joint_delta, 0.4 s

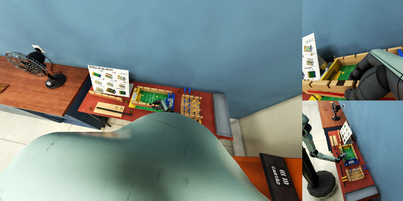R joints 14 -6 84 67 -68 -25, 482 142 115, -13 83 -54, 99 16 0, 11, tips 19 38 148, 27 68 150, 5 69 149, -16 68 145. Torso joints 844. Base. Head 20 62. Camera 91 22 985, 44 16 -88, 34 -94 0

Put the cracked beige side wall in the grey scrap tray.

R502491556485479545489t502519494i499488496m500497499r500498499 B500500500
